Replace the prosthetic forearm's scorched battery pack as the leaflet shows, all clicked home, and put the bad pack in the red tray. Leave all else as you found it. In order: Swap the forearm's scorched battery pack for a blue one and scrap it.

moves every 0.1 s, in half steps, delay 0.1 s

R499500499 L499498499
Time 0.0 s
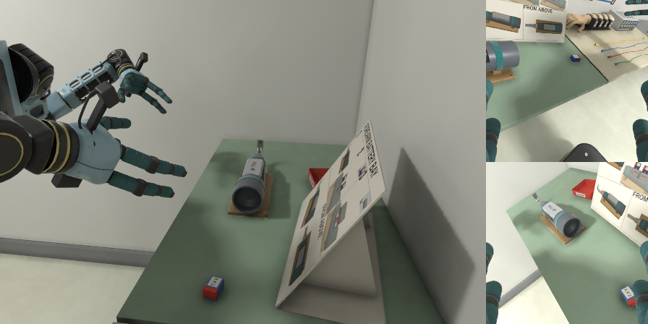C522 R462547373545537581573537442112t519434631i519566631m481566631r481434631e395586304 L430552497553536423433462436112t519566631i519434631m481434631r481566631e345567501

L500500497
L510500490501504499500
L523504475506510497500e526504511
L544506456511520494500e546506518
L562506437518528492500e567506528
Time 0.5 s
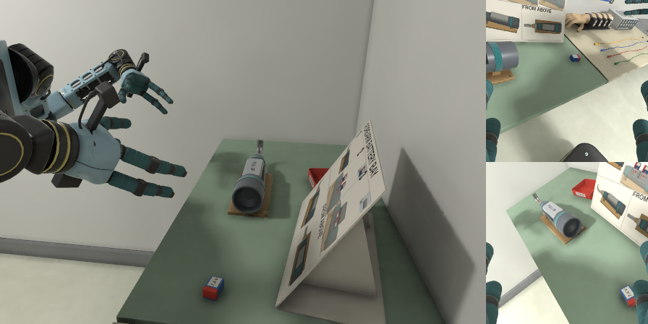C522 R462547373546537581573537442112t519434631i519566631m481566631r481434631e395586304 L432553495551537422431464438112t519566631i519434631m481434631r481566631e348568503

L576506420527536489500e585500536
L582506404536540488500e599490541
L583506394546544483500e609478542
R497498497 L580506392556546481500e613462543
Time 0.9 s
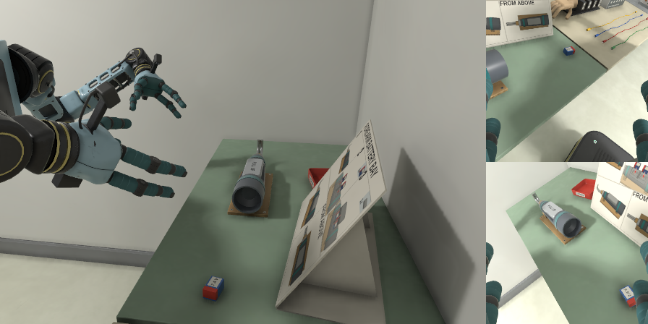C522 R462548373546537581573537442112t519434631i519566631m481566631r481434631e395586304 L446555480534549420416479451112t519566631i519434631m481434631r481566631e363566509

L572510400566546480500e612444542
L563514416574544477500e602426541
L552520442581538475500e586412537
L546522475584532475500e565404534
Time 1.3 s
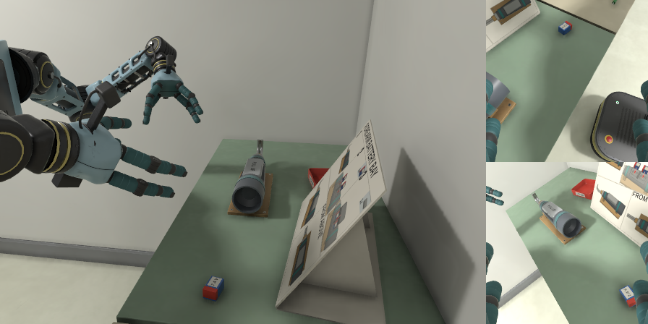C522 R462547373546537581573537442112t519434631i519566631m481566631r481434631e395586304 L457558466522574437404504471112t519566631i519434631m481434631r481566631e381555516

L536522509586524476500e546396527
L529520542584516478500e522394523
L523516569580510479500e501398520
L514510587572504482500e481408518
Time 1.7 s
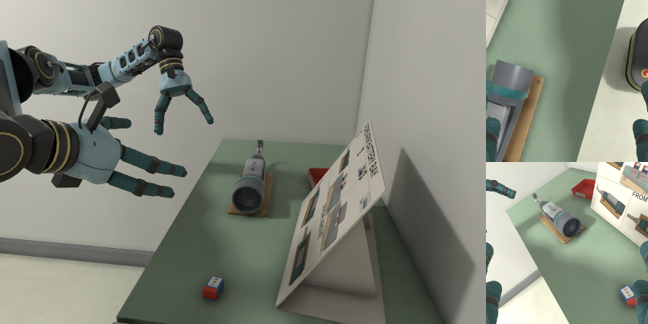C522 R462547373546537581573537442112t519434631i519566631m481566631r481434631e395586304 L463562471527593474404525490112t519566631i519434631m481434631r481566631e386539520

L506504599563500485500e471422514
L497500599555496489500e463434507
L491498591545496493500e465448505
L488498574535496495500e469462504
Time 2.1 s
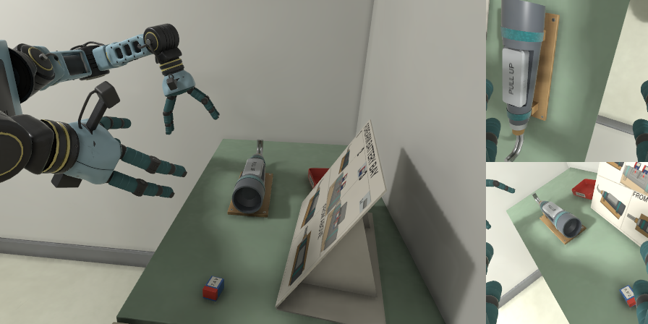C522 R462547373545537581573537442112t519434631i519566631m481566631r481434631e395586304 L464563485533594502406533499112t519566631i519434631m481434631r481566631e381527522

L489496555525496496500e479478502
L491496533e487490502
hold
L496498504503498500500
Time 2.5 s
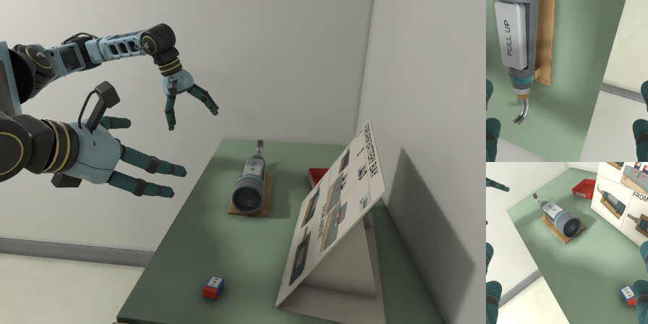C522 R462547373545537581573537442112t519434631i519566631m481566631r481434631e395586304 L463563494535593515406535502112t519566631i519434631m481434631r481566631e377523522

hold
hold
hold
hold
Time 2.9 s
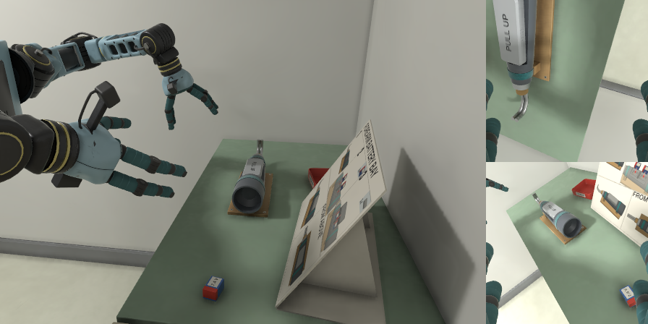C522 R462547373545537581573537442112t519434631i519566631m481566631r481434631e395586304 L463563495534593516406535501112t519566631i519434631m481434631r481566631e378524522

hold
L497498497
hold
hold
L497498497
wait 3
R499504510497488506500t500509500i500491500m500491500r500509500 Lt500490500i500510500m500510500r500490500
R501510525490476513500t500512500i500488500m500488500r500512500 Lt500488500i500512500m500512500r500488500
R500518547479464516500t500511500i500489500m500489500r500511500 Lt500489500i500511500m500511500r500489500
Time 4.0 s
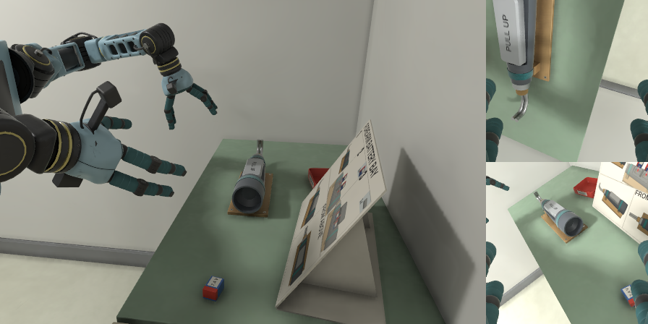C522 R462548374540540583575538445101t519442632i519559632m481559632r481441632e398585304 L463563494534593516406535501101t519558631i519441632m481441632r481559632e378524522

R495524567466458515500t500511499i500490499m500490499r500510499 Lt500489500i500511500m500511500r500489500
R487528581455456507500t500511500i500489500m500489500r500511500e610446524 Lt500489500i500511500m500511500r500489500
R477530588448458497500t500511500i500489500m500489500r500511500e607444538 Lt500489500i500511500m500511500r500489500
R473532590446462490500t500505500i500490500m500490500r500510500e598446551 Lt500489500i500511500m500511500r500489500
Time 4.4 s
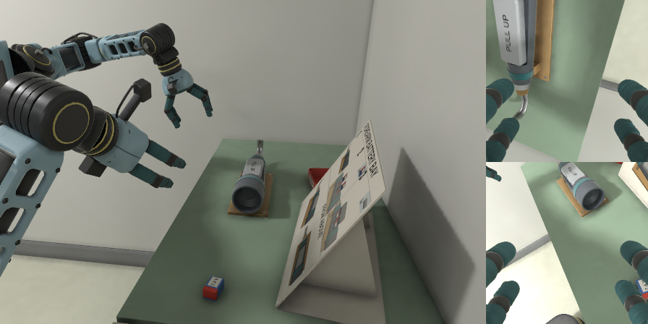C522 R460553386518559579584532457075t519455631i519546631m481546631r481454631e414577307 L463563494534593516406535501075t519544631i519454631m481454631r481546631e378524522

R470532590446466485500t500504500i500496500m500496500r500504500e589446560 Lt500489500i500511500m500511500r500489500
R471532589450468480500t500501500i500500499m500500499r500500499e580448567 Lt500489500i500511500m500511500r500489500
R470532587451470476500t500507500i500491500m500491500r500509500e575440563 Lt500490500i500511500m500511500r500489500
R467534587452470472500t500501500i500499500m500499500r500501500e570432560 Lt500495500i500505500m500505500r500495500
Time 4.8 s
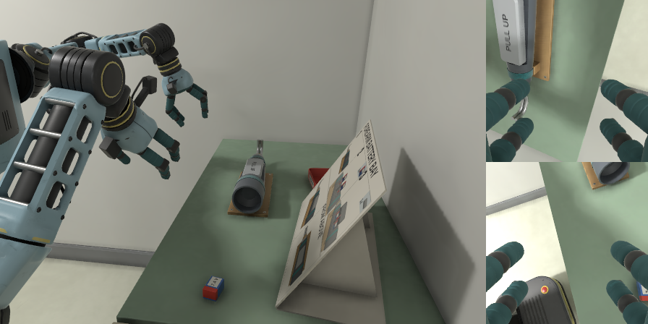C522 R456559401511578561594512467065t519460631i519541631m481541631r481459631e428569317 L463563494534593516406535501049t519531632i519466632m481466632r481534632e378523522

R467536587452470469500t500507499i500489499m500489499r500511499e563430568 Lt500496500i500505500m500505500r500495500
R464538587454470465500t500498500i500502500m500502500r500498500e557426571 Lt500497499i500504499m500504499r500496499
R466538586456470462500e549426579 Lt500491498i500512497m500513497r500487497
R468534574463472460500 Lt500500499i500502500m500502500r500498500
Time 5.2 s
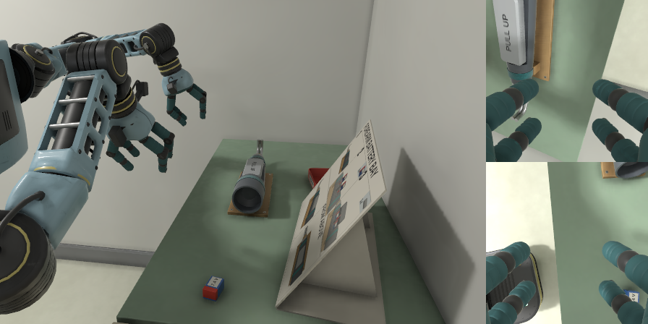C522 R451566415518589541598488483060t519461631i519538631m481538631r481462631e438557328 L463563495534593516406534501037t519525631i519473631m481473631r481527631e378523522

R473528560472476465500 Lt500502500
R481516537482484475500 Lt500504501i500497501
Lm500498500r500502500
R495502506 L497498497
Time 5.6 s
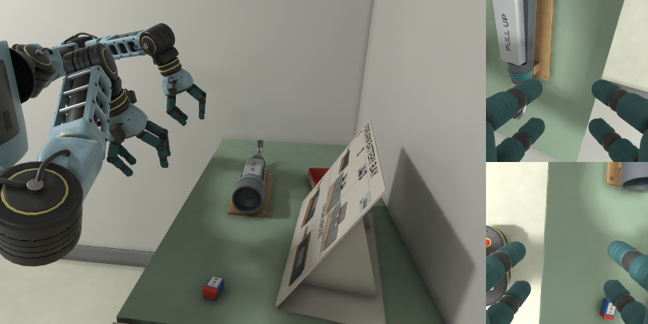C522 R448569423529591531596471496064t519460631i519540631m481540631r481460631e441551336 L463563495534593516406535501039t519527631i519473631m481473631r481527631e378524522

hold
hold
hold
hold
R497498497
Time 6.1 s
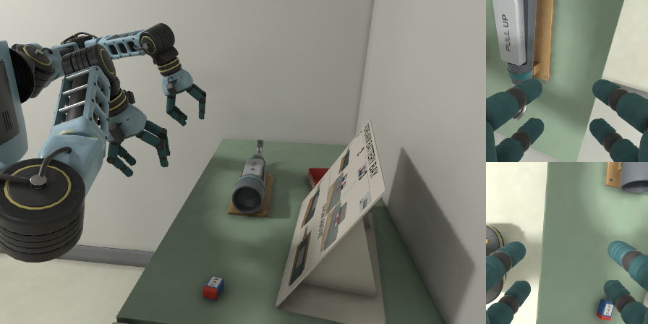C522 R448569423529590531595471496064t519460631i519540631m481540631r481460631e441551337 L463563495534593516406535501039t519528631i519473631m481472631r481528631e377523522

R496498496
hold
hold
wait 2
B502505499
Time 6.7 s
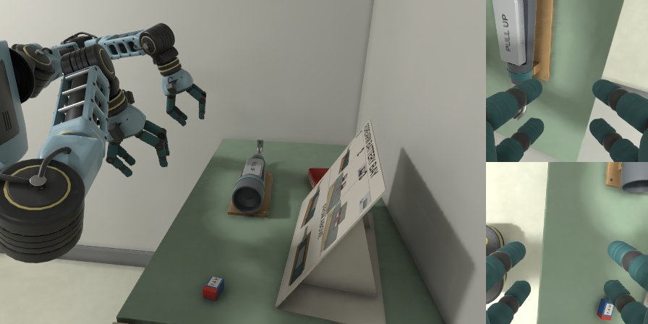C522 R448569423529590531595471496064t519460631i519540631m481540631r481460631e441551337 L463563495534593516406535501039t519528631i519473631m481472631r481528631e377523522

B507513497
B512522494
B517531492
B521539491
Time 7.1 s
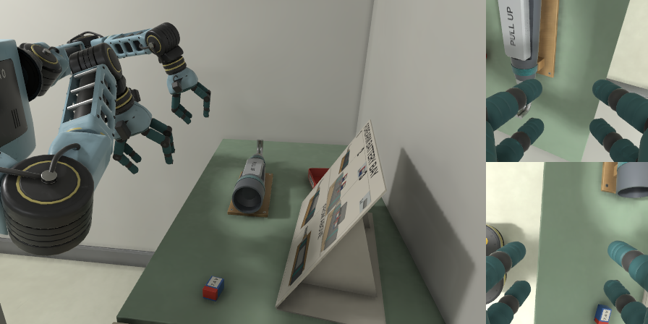C522 R454569432530590531595471495064t519460631i519540631m481540631r481460631e444551344 L470562503535593515406535503039t519528631i519473631m481472631r481528631e384524530

B525546489
B528552487
B531556486
B532558486
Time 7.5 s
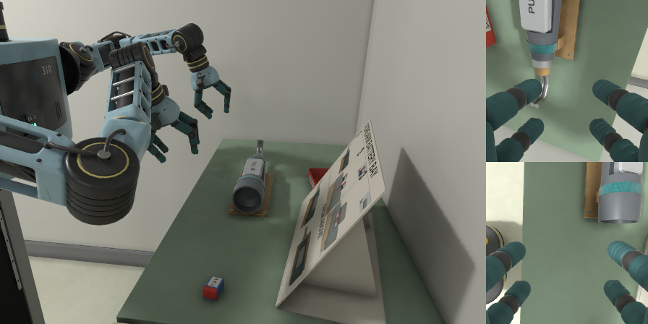C522 R465569448531590530595470491064t519460631i519540631m481540631r481460631e454551363 L484563519535593514406535506039t519528631i519473631m481472631r481528631e400523551

B533560486
B532560486
B532559486
B530555486
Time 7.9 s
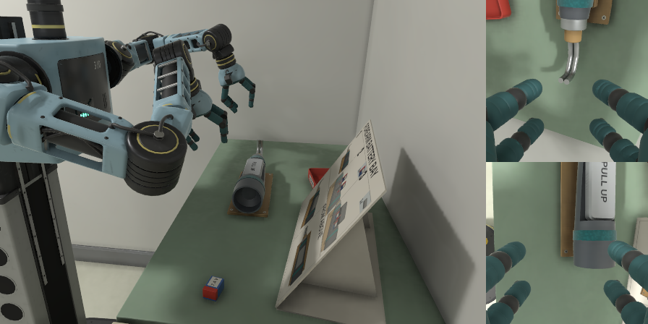C522 R481569470532590528595471488064t519460631i519540631m481540631r481460631e466551384 L503563539536593512407535510039t519528631i519473631m481472631r481528631e421523574

B528551487
B524545489
B520538491
B516529493
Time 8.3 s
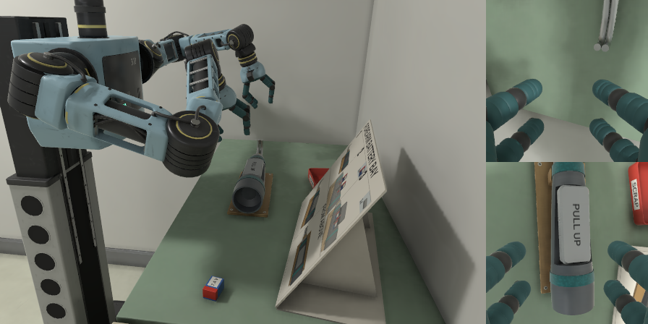C522 R495569485533591527594471484064t519460631i519540631m481540631r481460631e476551400 L518563554536593511407534513039t519528631i519473631m481472631r481528631e437523592

B512521495
B506512497
hold
hold
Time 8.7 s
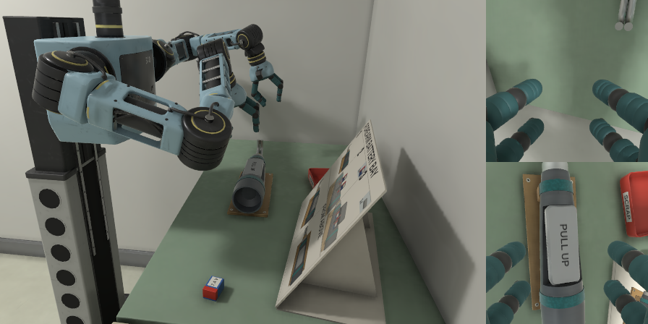C522 R499569490533590527594471483064t519460631i519540631m481540631r481460631e479551404 L523563558536593511407534514039t519528631i519473631m481472631r481528631e442523597

hold
hold
hold
hold
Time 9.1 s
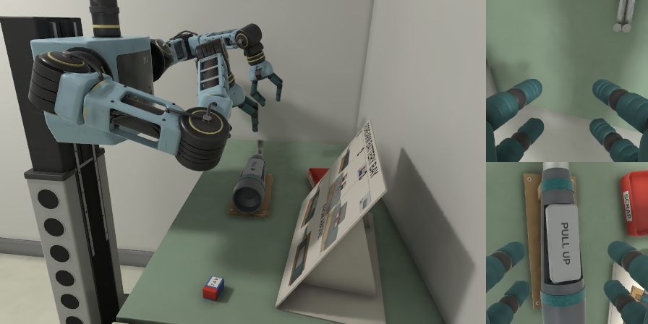C522 R498569489533590527594471483064t519460631i519540631m481540631r481460631e479551405 L523563558536593511407534514039t519528631i519473631m481472631r481528631e442523597

hold
hold
hold
hold
